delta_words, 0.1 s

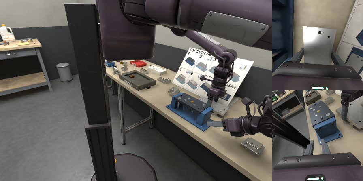R 348 445 483, -50 57 65, 87 28 42, 26. L 446 481 681, 0 100 0, 74 0 67, 90. Base. Camera 510, 0 49 87, 100 -1 0

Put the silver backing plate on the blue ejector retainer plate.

R left 1 tipaway 0 L up 10 near 1 tipaway 0 close 10 B500500500
